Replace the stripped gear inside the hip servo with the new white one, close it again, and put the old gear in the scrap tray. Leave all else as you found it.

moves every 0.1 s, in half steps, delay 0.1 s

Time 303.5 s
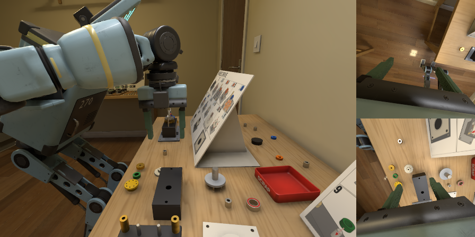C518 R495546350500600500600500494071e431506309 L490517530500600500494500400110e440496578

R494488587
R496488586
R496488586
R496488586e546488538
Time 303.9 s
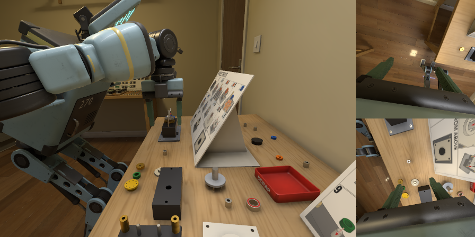C518 R494543371500600500600500494071e443505318 L490517530500600500494500400110e440496578

R498490586e547486542
R500492586e547490546
R500492584
R499492582
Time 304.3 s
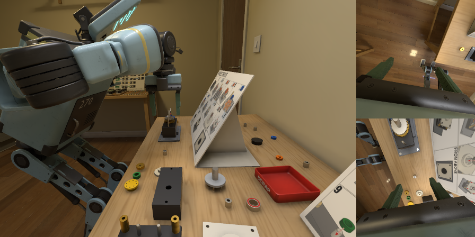C518 R493542387500600500600500495071e451503325 L489517530500600500494500400110e440496578

R501498579
R502500575
R504502573
R503500569
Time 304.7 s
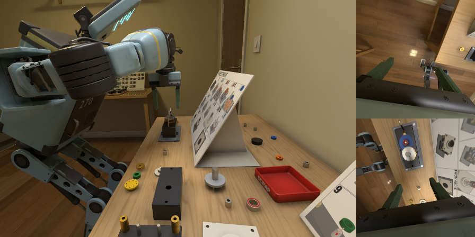C518 R493541405500600500600500494071e460502337 L490517530500600500494500400110e440496578

R502500565
R499500561
R500502555e518492543
R501506549
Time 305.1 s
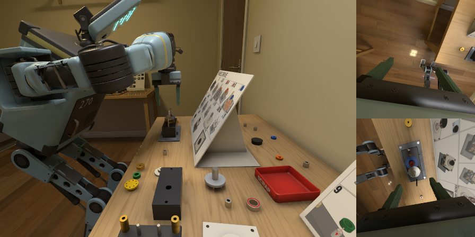C518 R493541419500600500600500494071e466502349 L490517530500600500494500400110e440496578

R503516536
R501526524
R500524512
R501522504
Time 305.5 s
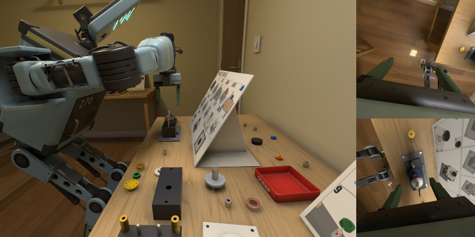C518 R493544427500600500600500494071e469502356 L490517530500600500494500400110e440496579

R500514500
R500504500
hold
hold
R500504500500500500460
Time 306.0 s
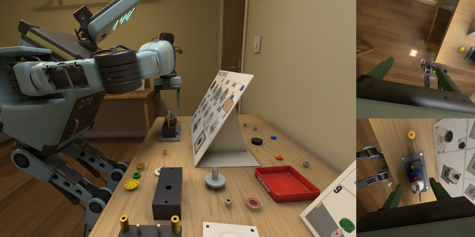C518 R493547428500600500600500495071e469504356 L490517530500600500494500400110e440496579

R502508500500500500460
R500512502500500500460
R500514502
R500516502
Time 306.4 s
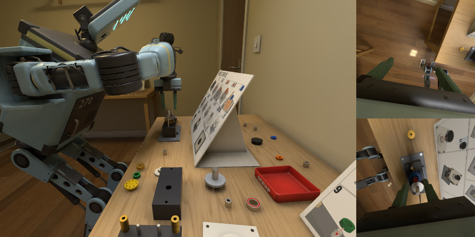C518 R493549428500600500600500495028e469505356 L490517530500600500494500400110e440496579

R500516502
R498516502
R498514500
R500514500
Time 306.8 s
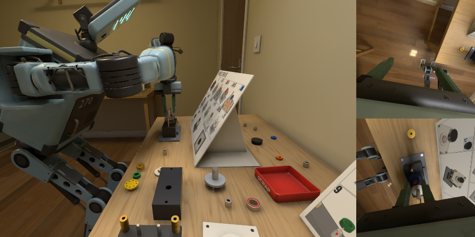C518 R493552429500600500600500495028e469507356 L490517530500600500494500400110e440496579

R500514502
R500512502
R500508500
R500504500
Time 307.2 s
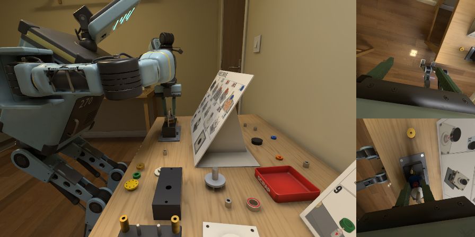C518 R493555429500600500600500495028e469508356 L490517530500600500494500400110e440496579

hold
hold
R500500500500500500496
hold
R500500500500500500496
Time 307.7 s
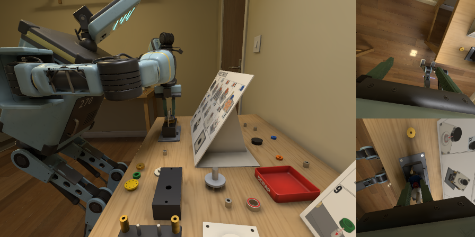C518 R493555429500600500600500495024e469508356 L490517530500600500494500400110e440496579

hold
R500500500500500500496
hold
R502500500500500500496
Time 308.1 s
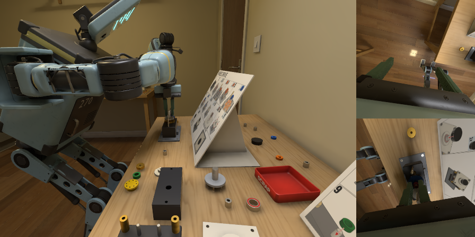C518 R493555429500600500600500495016e469508356 L489517530500600500494500400110e440496579

hold
R500500500500500500496
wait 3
R500498500
R500496500
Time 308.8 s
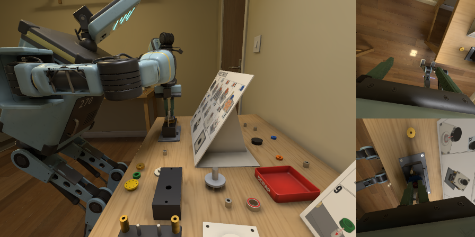C518 R493555429500600500600500495013e469508356 L490517530500600500494500400110e440496579

R500492500
R500490500
R500490500
R500490500
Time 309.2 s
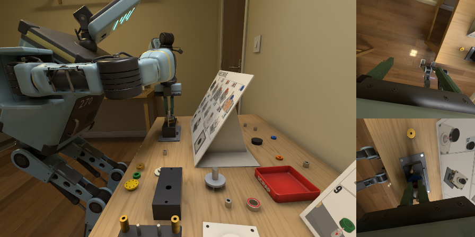C518 R493553429500600500600500495013e469508356 L490517530500600500494500400110e440496579

R500488500
R500488500
R500488500
R500488500
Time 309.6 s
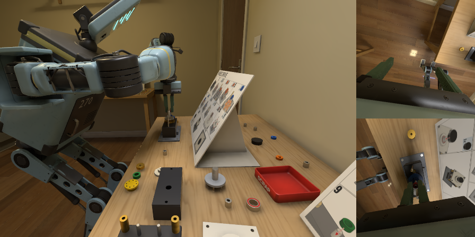C518 R493551429500600500600500495013e469506356 L490517530500600500494500400110e440496579

R500488502
R500490502
R500490500
R500492500
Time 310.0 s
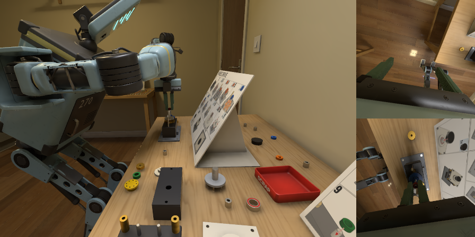C518 R493549429500600500600500495013e469505357 L490517530500600500494500400110e440496579

R500496500
hold
R500500500
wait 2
R499494506
R497488517
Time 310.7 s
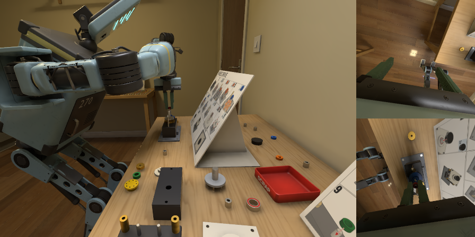C518 R493548429500600500600500495013e469505357 L490517530500600500494500400110e440496579

R494486532
R490488543
R484490554
R479492561
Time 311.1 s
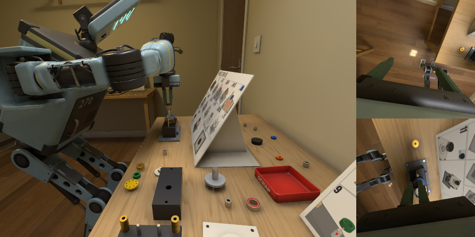C518 R491545437500600500600500494013e471503362 L490517530500600500494500400110e440496579

R474496568
R469502573
R469514571
R470528567
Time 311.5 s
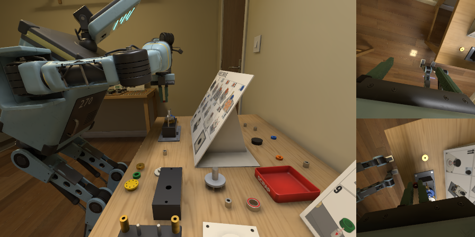C518 R485545452500600500600500495013e473502375 L490517530500600500494500400110e440496579

R477548551e502518542
R488564531e501526524
R494570513
R499572504
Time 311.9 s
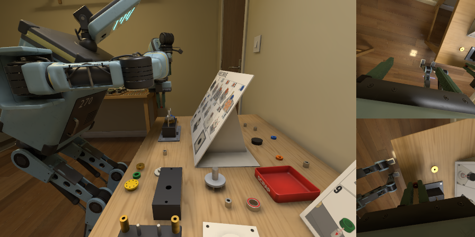C518 R481556461500600500600500495013e473506384 L490517530500600500494500400110e440496579

R500566502
R500558500
R500546498
R500534498
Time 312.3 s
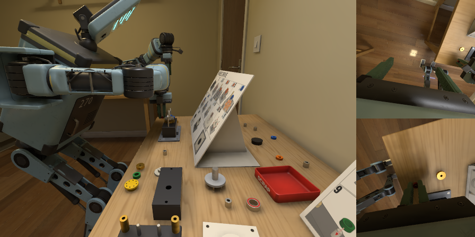C518 R481571461500600500600500495013e473515384 L490517530500600500494500400110e439496579

R500520500
R500508500
hold
hold
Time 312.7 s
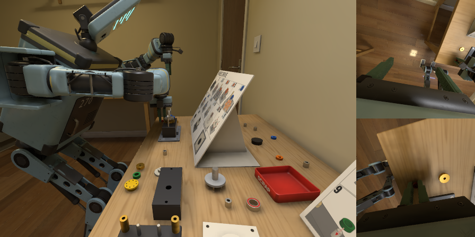C518 R481573461500600500600500495013e472516384 L490517530500600500494500400110e439496579

R500500500
R500502500
R502506500
R502508500
R500508502
R498508502
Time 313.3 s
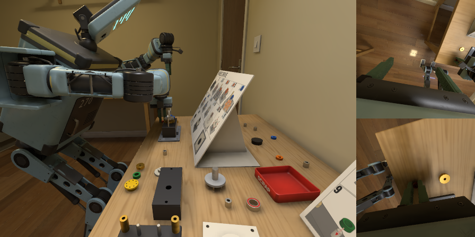C518 R481574461500600500600500495013e472517384 L490517530500600500494500400110e439496579

R500510500
R500510500
R500508500
R500500500
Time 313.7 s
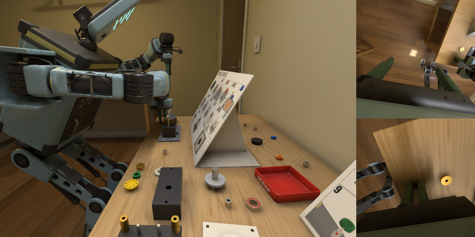C518 R481576461500600500600500495013e472518385 L489517530500600500494500400110e439496579

hold
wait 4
R500500500500500500515
hold
hold
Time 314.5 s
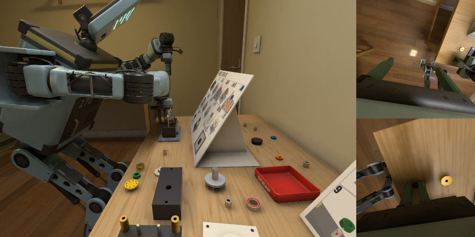C518 R481576461500600500600500495023e472518385 L490517530500600500494500400110e439496579

hold
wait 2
R500490500
R500476500
R500464500
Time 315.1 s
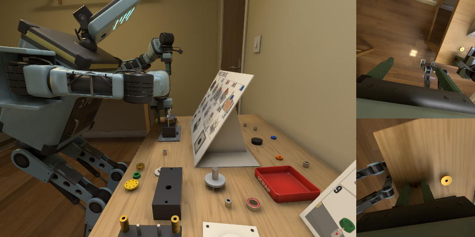C518 R481575461500600500600500495028e472517385 L490517530500600500494500400110e439496579

R500456500
R500450500
R498442500
R498436500
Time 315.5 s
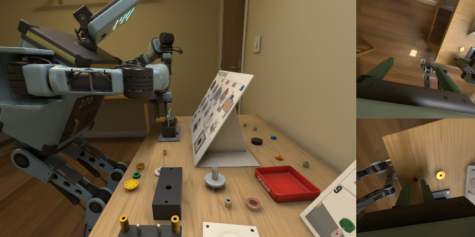C518 R481566461500600500600500495028e473513384 L490517530500600500494500400110e439496579

R500428498
R503424493
R505426485
R511444461
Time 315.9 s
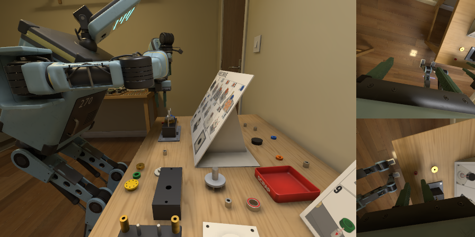C518 R481551461500600500600500495028e473504384 L490517530500600500494500400110e439496579

R519466437
R522486425
R522498421
R520502421
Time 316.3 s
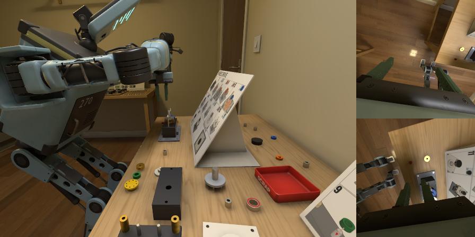C518 R485542449500600500600500495028e472501374 L490517530500600500494500400110e439496579

R520502423
R521500427
R519502431
R517508438
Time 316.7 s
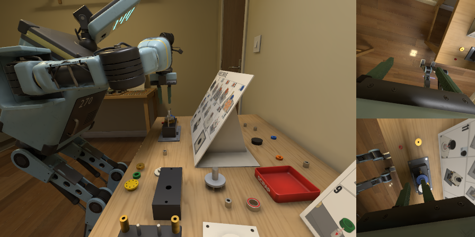C518 R490542430500600500600500494028e469502356 L490517530500600500494500400110e439496579

R517516448
R512528469
R506538491
R502536500
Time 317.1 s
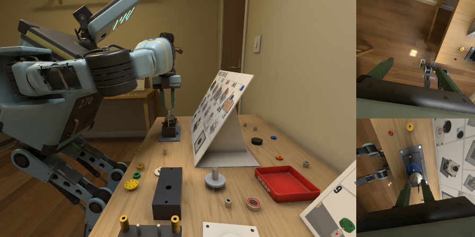C518 R493546421500600500600500495028e467505350 L489517530500600500494500400110e439496579

R498528500
R498516500
hold
hold
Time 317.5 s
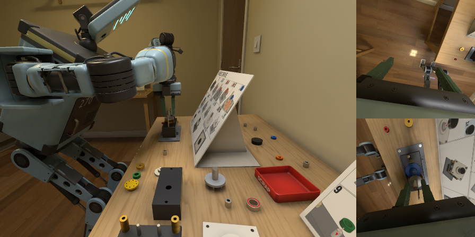C518 R493552421500600500600500495028e466508350 L490517530500600500494500400110e439496579

hold
R500500500500500500494
hold
hold
R500500500500500500494
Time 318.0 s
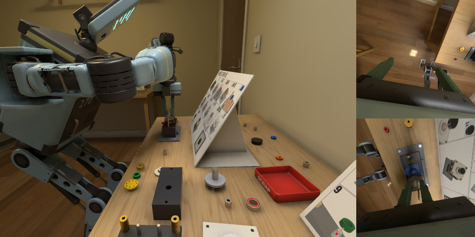C518 R493552421500600500600500495022e466508350 L490517530500600500494500400110e439496579

hold
R500500500500500500494
hold
R500500500500500500496
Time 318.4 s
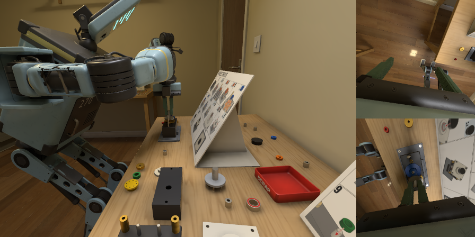C518 R493552421500600500600500495012e466508350 L490517530500600500494500400110e439496579

hold
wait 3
R500498500
R500494500
R500490500
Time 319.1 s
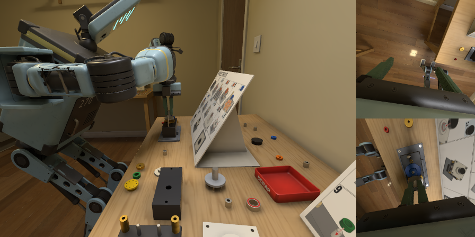C518 R493552421500600500600500495011e466508350 L490517530500600500494500400110e439496579

R500490500
R500488500
R500488500
R500488500
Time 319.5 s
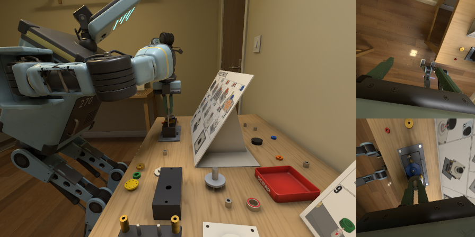C518 R493550421500600500600500495011e467507350 L490517530500600500494500400110e439496579

R500488500
R500488502
R500488502
R502486500
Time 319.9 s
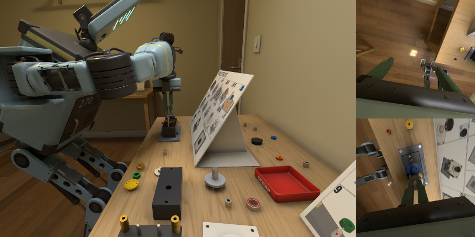C518 R493547421500600500600500495011e467506350 L490517530500600500494500400110e439496579

R502488498
R502492498
hold
hold
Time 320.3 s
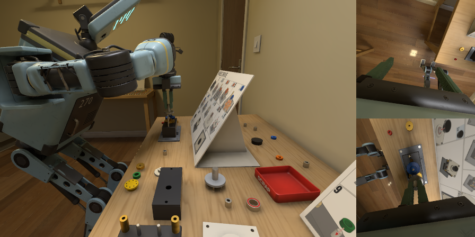C518 R493545421500600500600500495011e467505350 L490517530500600500494500400110e439496579

hold
R497488496
R494478491e497482493
R486474478e487478474
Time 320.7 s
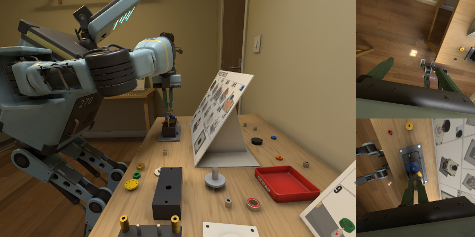C518 R493543421500600500600500495011e467504350 L490517530500600500494500400110e439496579

R476478462e478474459
R470484447e470472447
R464494438e464486440
R461498434e457498433
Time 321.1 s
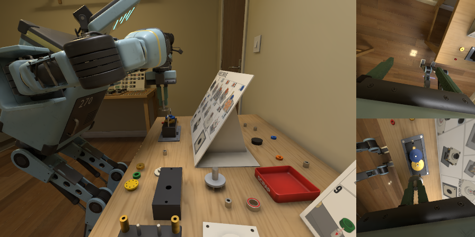C518 R488540411500600500600500495011e462499342 L489517530500600500494500400110e439496579

R460504430
R460516428
R462530430
R472546438
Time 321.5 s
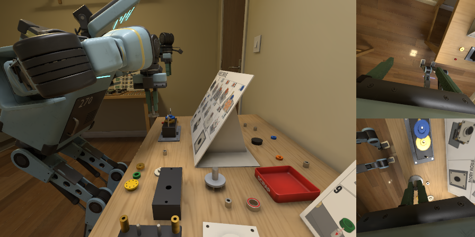C518 R479542396500600500600500495011e452500327 L489517530500600500494500400110e439496579

R480562451
R488572468
R495574483
R499568492e488526490
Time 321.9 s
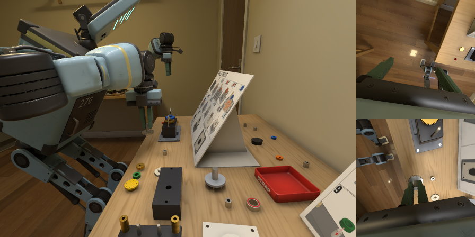C518 R475556387500600500600500495011e443507318 L489517530500600500494500400110e439496579

R497558494e493520495
R496544499e495516497
R496532501
R498516502
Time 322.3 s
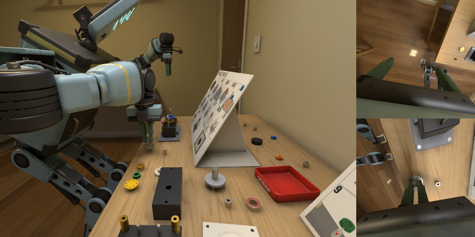C518 R475567386500600500600500495011e441512316 L490517530500600500494500400110e439496579

hold
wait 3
R500500500
R500502502
R500504502
